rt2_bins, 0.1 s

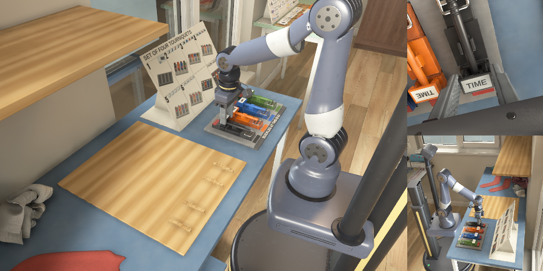R 387 -93 65, -1 0 -100, 15 99 0, 42. Base. Camera 138 769 698, 28 -73 -63, -93 -37 0

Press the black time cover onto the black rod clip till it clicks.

0 128 128 125 128 128 128 181 128 128 128
